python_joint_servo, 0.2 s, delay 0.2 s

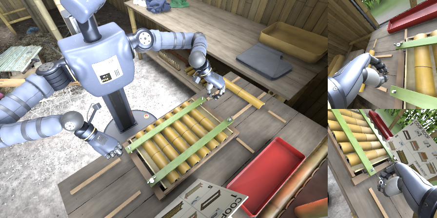R joints 93 61 -94 132 64 -59 45, 445 -147 882, 0 0 -100, 83 55 0, 9, tips 15 34 124, 24 58 126, 6 57 125, -10 43 56, -22 42 51. L joints 38 72 -29 127 47 -101 76, 462 390 896, -1 0 -100, -77 -63 0, 10, tips 16 -33 124, 24 -58 126, 7 -57 125, -10 -43 56, -22 -42 51. Torso joints 581. Base. Camera 840 -104 1552, -55 29 -79, 54 84 -7
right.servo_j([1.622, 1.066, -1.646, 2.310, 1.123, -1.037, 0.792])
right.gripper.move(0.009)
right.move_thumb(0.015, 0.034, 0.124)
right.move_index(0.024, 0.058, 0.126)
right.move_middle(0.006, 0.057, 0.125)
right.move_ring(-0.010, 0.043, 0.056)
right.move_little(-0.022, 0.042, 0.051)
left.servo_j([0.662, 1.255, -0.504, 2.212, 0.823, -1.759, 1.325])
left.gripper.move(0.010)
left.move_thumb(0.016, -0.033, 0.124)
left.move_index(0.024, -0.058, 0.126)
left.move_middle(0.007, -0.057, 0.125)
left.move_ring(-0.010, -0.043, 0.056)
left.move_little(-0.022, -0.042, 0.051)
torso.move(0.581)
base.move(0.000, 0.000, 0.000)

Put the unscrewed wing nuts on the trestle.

right.servo_j([1.453, 1.083, -1.706, 2.361, 0.753, -1.173, 1.235])
right.gripper.move(0.000)
right.move_thumb(0.015, 0.043, 0.121)
right.move_index(0.023, 0.052, 0.124)
right.move_middle(0.006, 0.053, 0.123)
right.move_ring(-0.011, 0.043, 0.056)
left.servo_j([0.651, 1.207, -0.491, 1.831, 0.868, -1.373, 0.810])
left.gripper.move(0.000)
left.move_thumb(0.016, -0.043, 0.121)
left.move_index(0.023, -0.052, 0.123)
left.move_middle(0.006, -0.053, 0.123)
left.move_little(-0.021, -0.041, 0.052)
torso.move(0.579)
base.move(0.000, 0.000, 0.001)
